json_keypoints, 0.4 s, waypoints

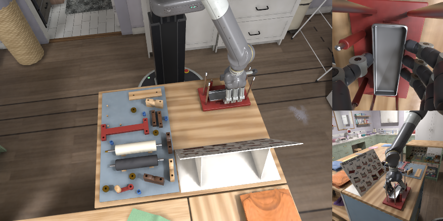R 560 182 58, -8 4 -100, 99 -7 -8, 51, tips 0 -38 176, 30 37 178, 0 37 178, -30 37 178. Base. Camera 1238 -231 1055, -54 7 -84, 20 98 -4
{"arm": {"points": [569.7, 178.1, 177.1, 524.9, 184.8, 60.4, 596.0, 180.1, 54.7], "thumb": [0.0, -38.0, 175.6], "index": [30.3, 36.8, 177.8], "middle": [0.0, 36.7, 177.9], "ring": [-30.3, 36.6, 177.8]}, "base": [0.0, 0.0, 0.000]}

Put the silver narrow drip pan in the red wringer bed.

{"arm": {"points": [571.9, 175.6, 171.0, 534.1, 181.9, 53.9, 589.8, 178.3, 49.1], "thumb": [0.0, -29.0, 173.6], "index": [30.3, 32.3, 177.0], "middle": [0.0, 32.2, 177.0], "ring": [-30.3, 32.0, 177.0]}}
